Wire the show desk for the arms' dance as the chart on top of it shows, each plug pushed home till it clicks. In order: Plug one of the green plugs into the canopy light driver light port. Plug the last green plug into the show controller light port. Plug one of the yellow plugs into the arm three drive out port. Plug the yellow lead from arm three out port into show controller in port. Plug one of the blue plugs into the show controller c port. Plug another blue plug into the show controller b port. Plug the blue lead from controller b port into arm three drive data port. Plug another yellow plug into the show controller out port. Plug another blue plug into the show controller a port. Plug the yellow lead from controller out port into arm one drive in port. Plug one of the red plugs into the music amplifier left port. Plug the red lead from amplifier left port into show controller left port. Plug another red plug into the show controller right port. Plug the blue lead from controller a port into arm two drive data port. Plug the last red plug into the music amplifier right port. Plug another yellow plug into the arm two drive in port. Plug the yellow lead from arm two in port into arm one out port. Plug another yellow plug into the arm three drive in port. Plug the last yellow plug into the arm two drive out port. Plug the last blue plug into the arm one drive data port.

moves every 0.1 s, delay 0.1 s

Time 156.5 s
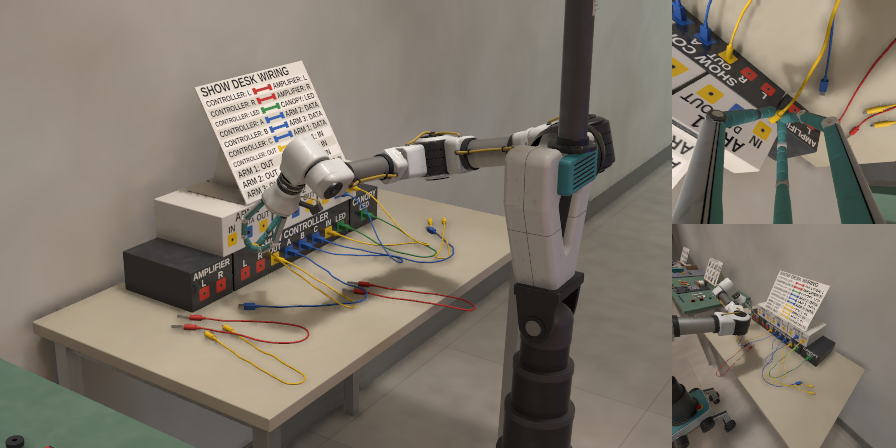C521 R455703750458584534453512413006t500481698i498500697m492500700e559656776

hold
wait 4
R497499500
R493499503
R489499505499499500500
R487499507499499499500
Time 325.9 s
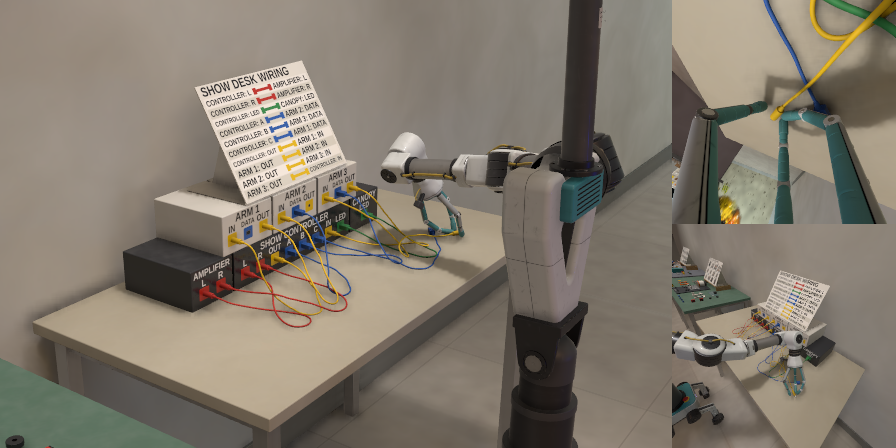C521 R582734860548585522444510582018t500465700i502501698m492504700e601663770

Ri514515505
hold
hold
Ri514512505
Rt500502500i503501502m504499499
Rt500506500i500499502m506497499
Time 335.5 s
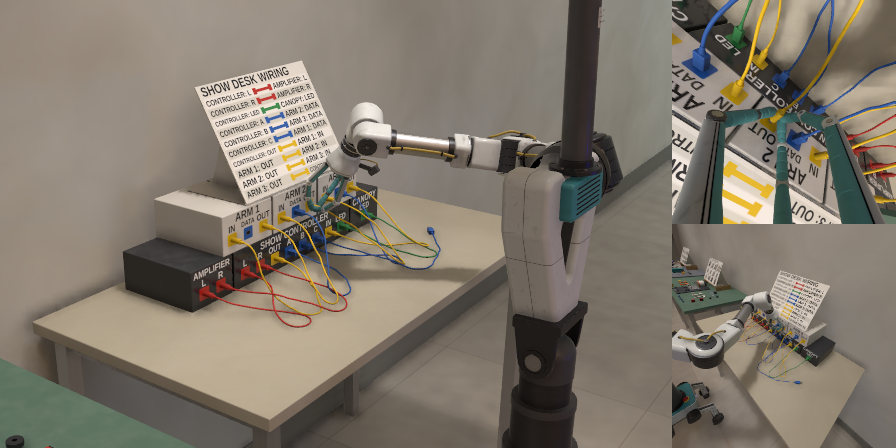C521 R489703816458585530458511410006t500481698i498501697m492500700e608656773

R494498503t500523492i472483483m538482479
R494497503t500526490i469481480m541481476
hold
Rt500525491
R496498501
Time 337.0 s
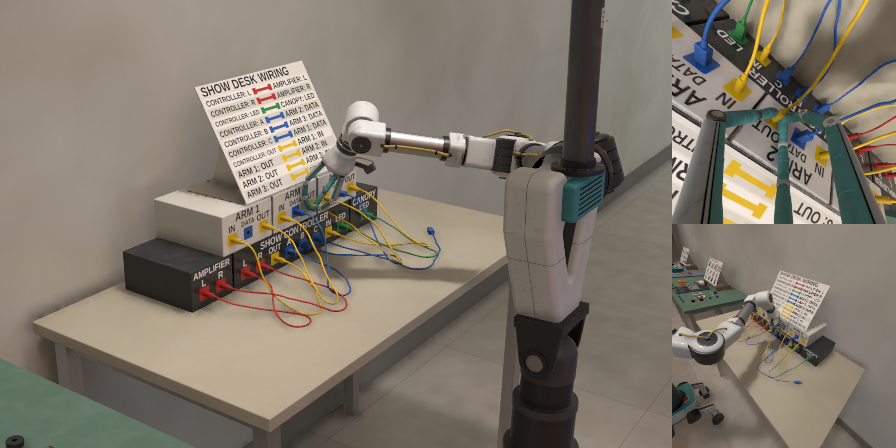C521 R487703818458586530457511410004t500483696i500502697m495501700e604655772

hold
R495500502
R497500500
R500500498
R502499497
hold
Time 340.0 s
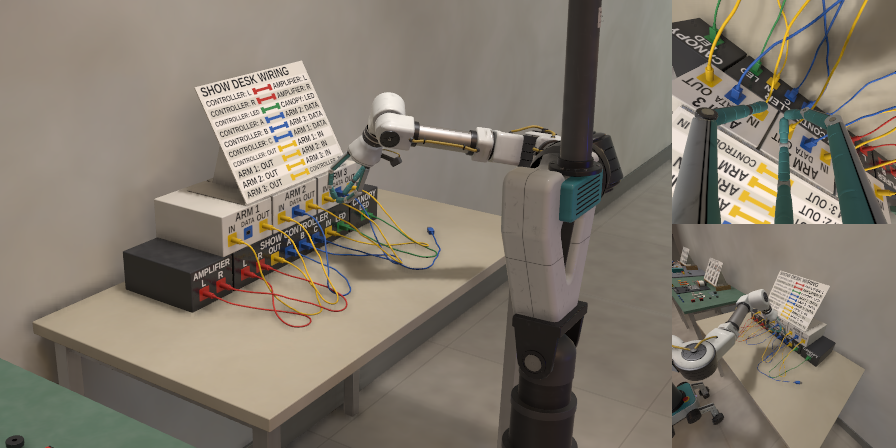C521 R506696821461584537445510417020t500465699i506503700m494503700e620653775

R552506532500522503500
R550508531500523503500e531496498
R549510530500523503500
R548511529501523503500
R547512529501523503500
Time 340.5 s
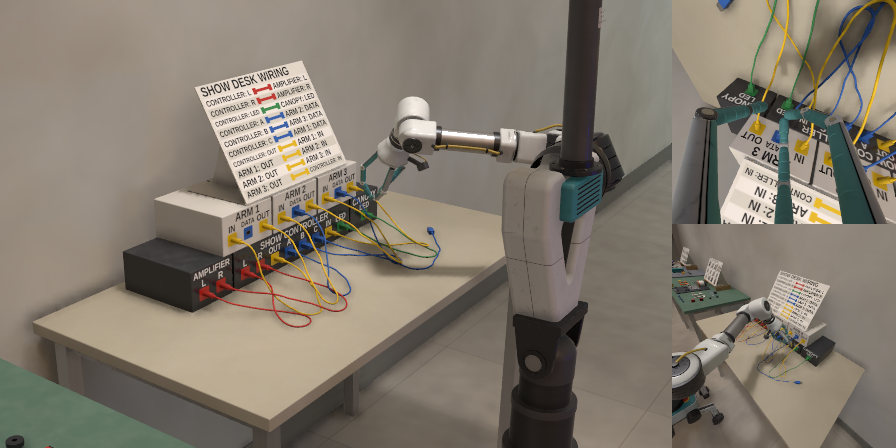C521 R529700837471583548420507441020t500465699i506503700m494503700e637652774

R547513529501523503500
R547516530500523503500
R546522529500522503500
R546528529500522503500
R543533527501521502500
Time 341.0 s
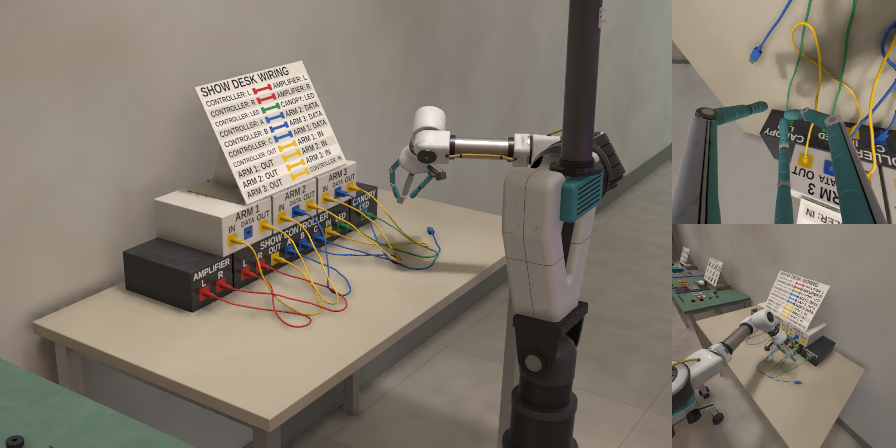C521 R549708850484582556405503469020t500465699i506503700m494503700e644653773

R540535525501519502500
R534534521501516502500
R530530518501512502500
R523523514500509501500
R518517510
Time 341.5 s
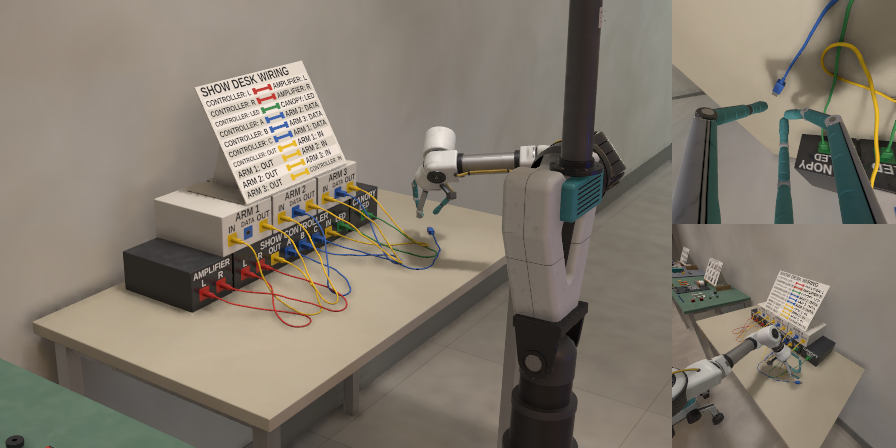C521 R563722860495581558400500491020t500465699i506503700m494503700e647656771

R510510505500503500500
hold
hold
R501498499
hold
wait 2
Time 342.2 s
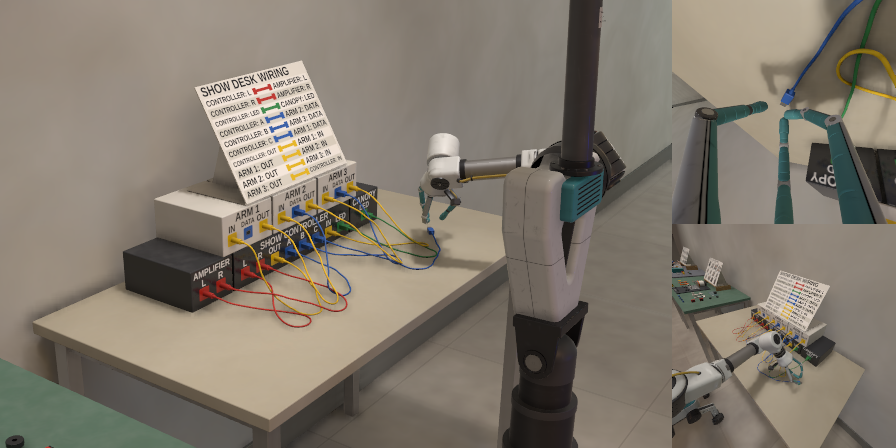C521 R566725862496581558400500493020t500465699i506503700m494503700e647656771

R499503496500499500500
R498508494501497500500
R497515493501496500500
R498518494501495500500
R499518495500496500500e501503499
R499516497
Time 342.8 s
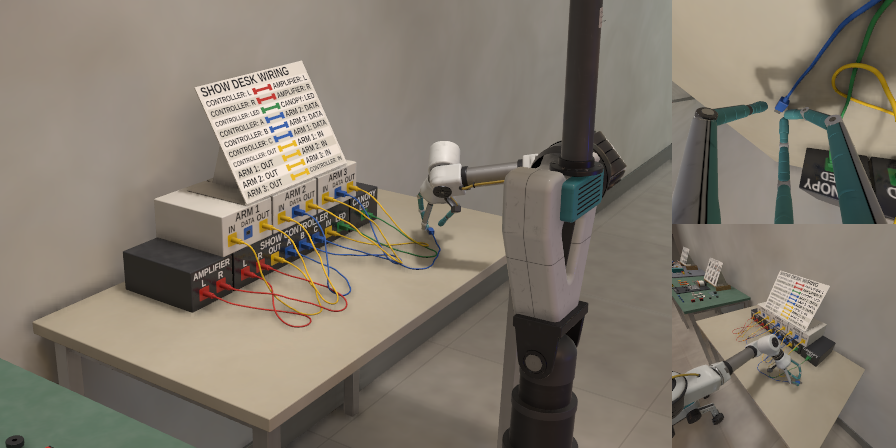C521 R565730860494581559401500489020t500465699i506503700m494503700e648657770

R500512498
R500509499
hold
R501504498i502500500
Ri504500501
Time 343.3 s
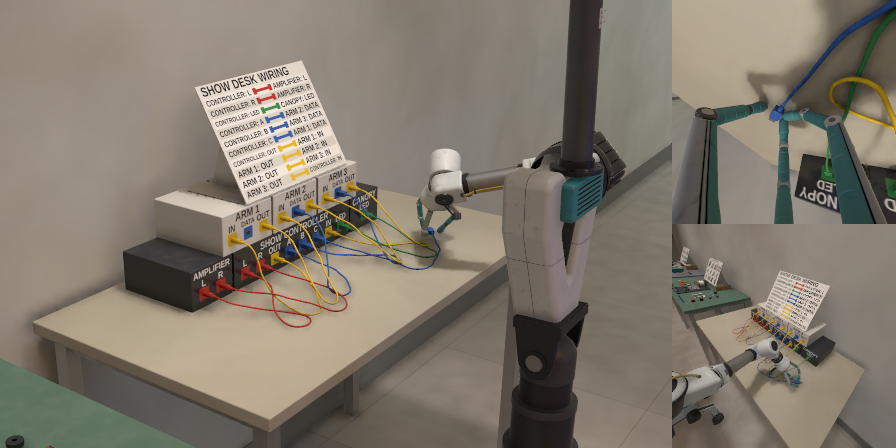C521 R565734860493581559401500488019t500465699i503503698m493504700e647658770

Ri507501502
Rt500499500i509501503
Ri512501504
Rt500505500i499498501m505498499
Rt500505500m505498500
Rt500505500
Rt500505500
hold
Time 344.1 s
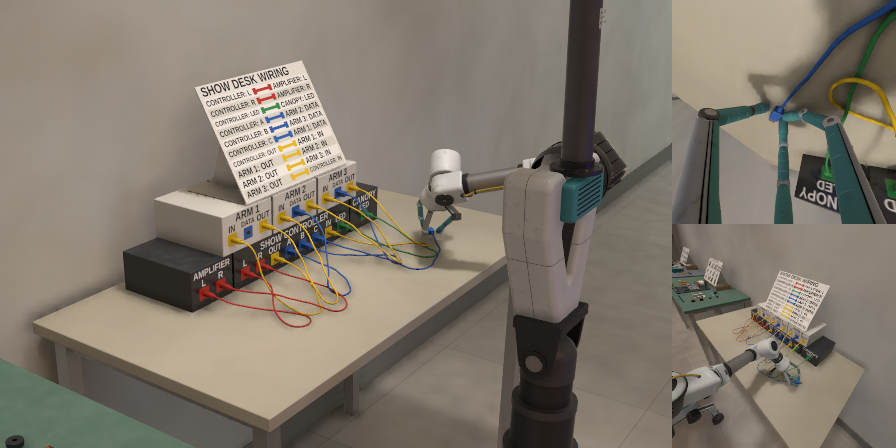C521 R565734860493581559401500488014t500470699i502502699m493503701e647658770

Rt500505500
Rt500505500
Rt500505500
Rt500505500
Rt500505499i495496498m510495496
Rt500515495i481488490m524487488
Rt500526490i469481481m536480479
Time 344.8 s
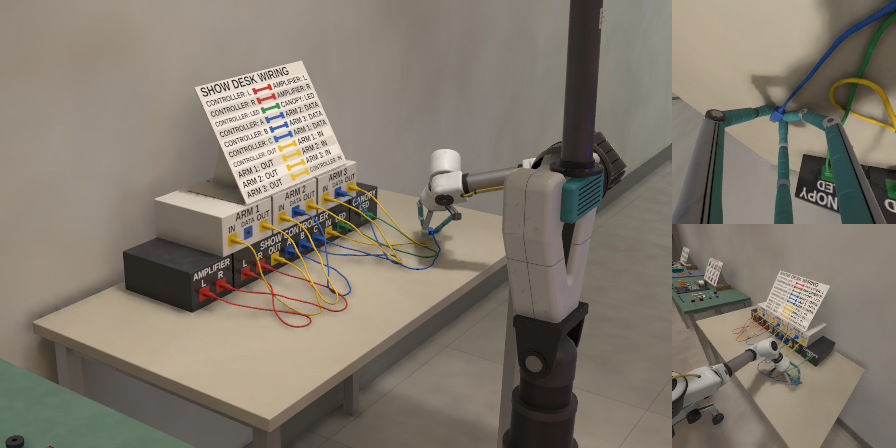C521 R565734860493581559401500488009t500476699i502502699m493502701e647658770

Rt500529489i465480478m540479475
hold
R499498498
R499493498i467479479
R499485497
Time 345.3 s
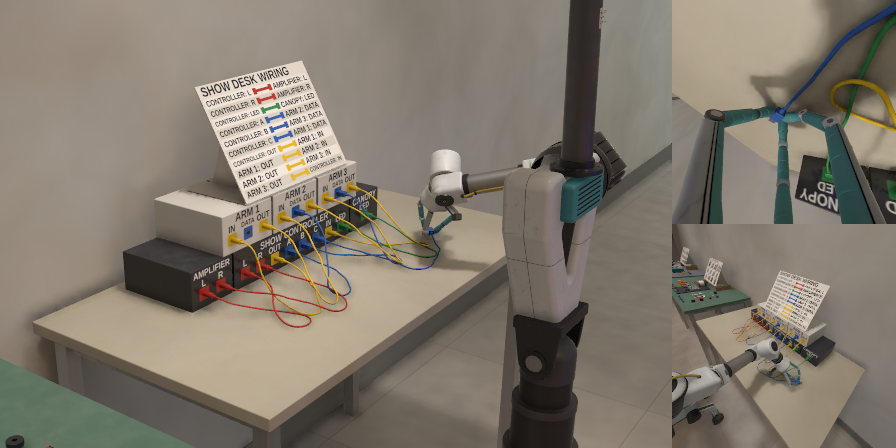C521 R565734860493581559401500488006t500479698i500502698m494501700e647658770

R499475495500499501500t500523492i470481482m536481479
R498468487500498500500t500518495i477485487m530485484
R496465476500496500500
R492466464500494500500
R488468454500493500500
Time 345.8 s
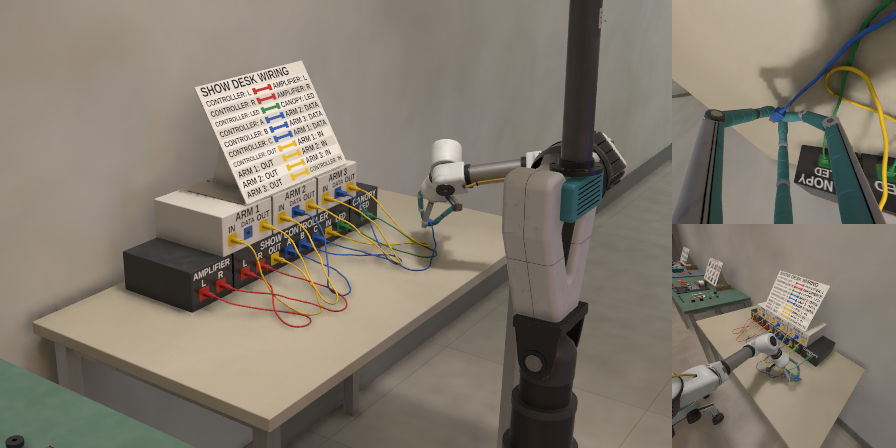C521 R564725856491581558401500485007t500478698i501502698m494502700e652653770

R483473448500492500500
R477477445500491500500
R474482445500491500500t500520494i475484486m532484483
R470486445500490500500t500518494i476485487m530485484
R468488446500490500500
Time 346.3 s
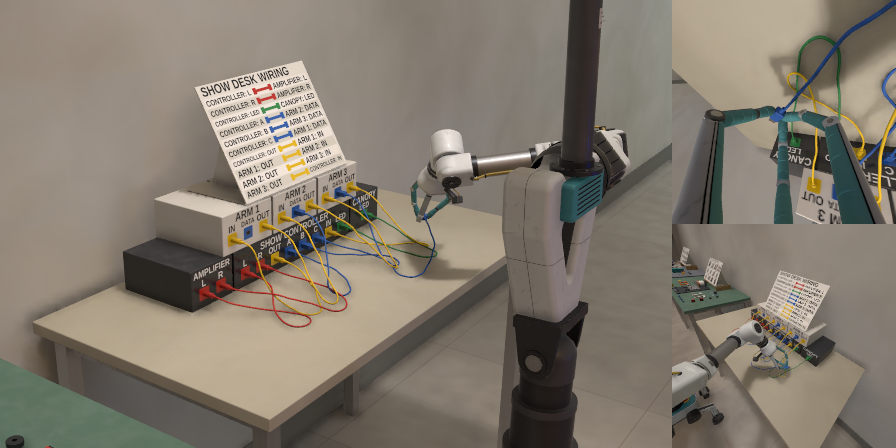C521 R557715837485580557403500474007t500478698i501502698m494501700e656650770

R467489446500489500500e492504502
R467489446499489500500e489504503
R468489446499489500500
R467489446499488500500
R466490447500488500500
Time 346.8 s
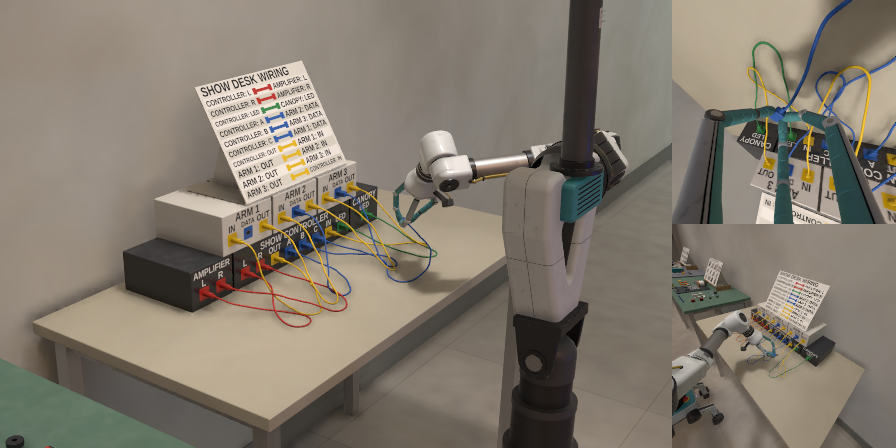C521 R543711815476581554408500460007t500478698i501502698m494501700e652652771

R465490448500488500500
R463491449500488500500
R462491450500488500500
R462492451500488500500
R461492450500488501500e468512502
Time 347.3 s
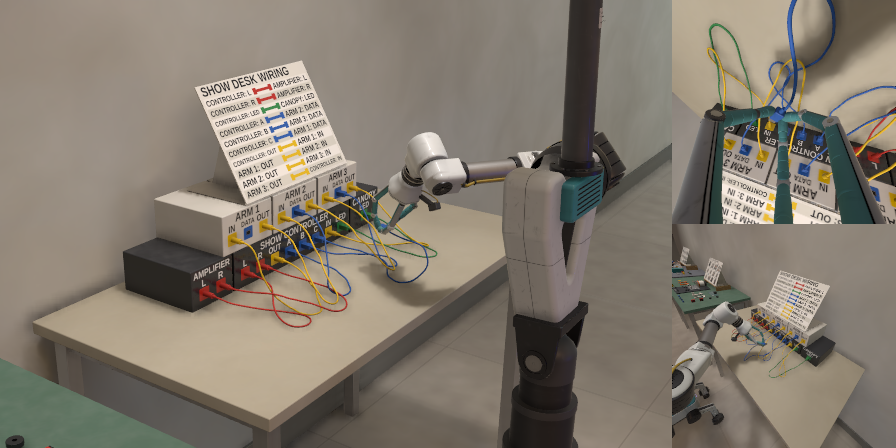C521 R527708792467581549417500444007t500478698i501502698m494501700e638660772

R461492451500488501500
R460492451500488500500
R459492452500488500500
R457492455500488500500
R453491459500489501500
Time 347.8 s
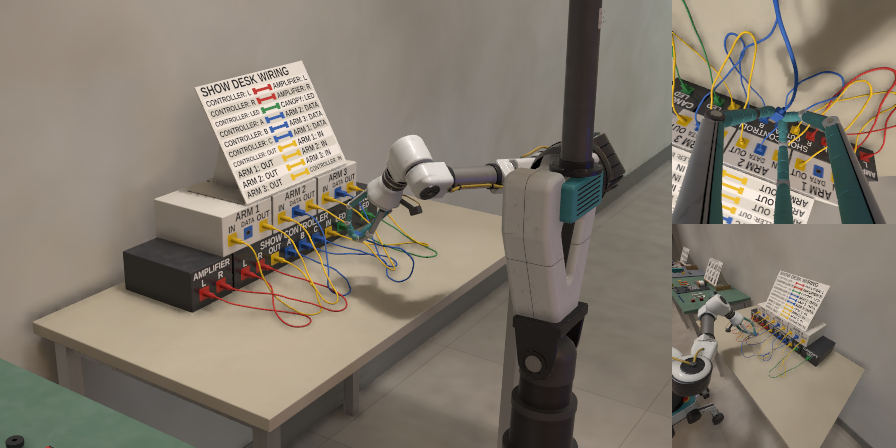C521 R510705772459581542428500431007t500478698i501502698m494501700e621665771

R450491465500489501500
R446491470500489500500
R443490476500490500500
R441491480500490500500
R442493488500491501500
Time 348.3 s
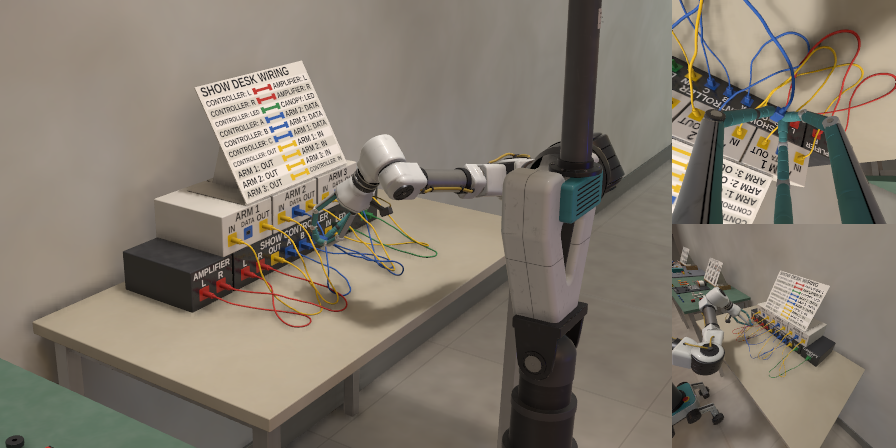C521 R488702758453581536439499421007t500478698i501502698m494501700e600668768

R445496497501492501500e463493491
R452499506500494501500
R460500511500495501500t500521493i473483484m533483481
R469501512500496501500t500524492i470481482m537481479
R478502511t500527490i466479478m540479475
